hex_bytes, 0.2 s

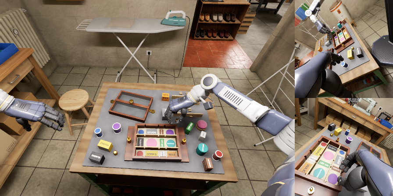R 129 578 374, -7 97 -23, -99 -5 9, 17, tips 15 31 124, 24 63 125, 6 63 125, -10 40 66, -21 39 59. L -397 486 283, 0 100 0, -100 0 -6, 96, tips 15 12 123, 21 -106 124, 4 -106 125, -13 -107 122, -28 -104 102. Base. Camera 698, 0 74 67, 100 0 0

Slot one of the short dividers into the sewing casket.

74E77A7CF772782A6BD42800800800800800800800800800800800800800800800800800800800800800000800800800800800800800800800800800800800800800800800800
